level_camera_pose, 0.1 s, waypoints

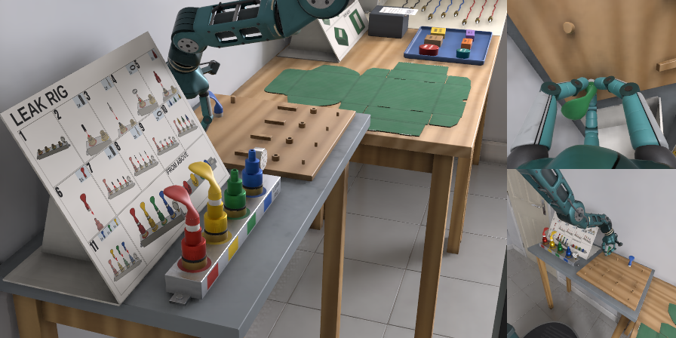R -137 584 1371, 0 100 0, 38 0 -92, 13, tips 0 -15 152, 12 7 152, -15 8 152. Base. Camera 605, 0 43 90, 100 0 0
R466646593500600500538500408013t500500500i500500500m500500500 B500500500

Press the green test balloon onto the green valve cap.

R466645593500600500540500408001t500514493i482490489m519489489 B501500500
